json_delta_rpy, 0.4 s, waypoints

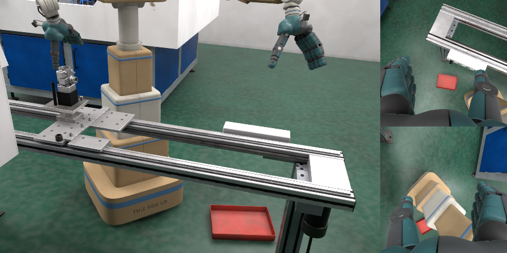R -72 -305 906, -37 24 -90, -65 62 44, 156, tips 0 -96 181, 43 93 184, 14 93 184, -14 93 184, -43 93 184. L 746 395 1004, 44 -16 -88, -35 -94 0, 156, tips 0 97 180, 43 -93 183, 14 -93 183, -14 -93 183, -43 -93 183. Camera 1681 -661 1367, -76 48 -44, 51 86 5

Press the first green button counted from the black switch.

{"right": {"position": {"x": -0.7, "y": -0.2, "z": -9.2}, "thumb": {"thumb_x": 0.0, "thumb_y": 0.1, "thumb_z": 0.0}, "index": {"index_x": 0.0, "index_y": -0.1, "index_z": 0.0}, "middle": {"middle_x": 0.0, "middle_y": -0.1, "middle_z": 0.0}, "ring": {"ring_x": 0.0, "ring_y": -0.1, "ring_z": 0.0}, "little": {"little_x": 0.0, "little_y": -0.1, "little_z": 0.0}}, "left": {"position": {"x": -0.5, "y": -0.3, "z": -9.6}}}
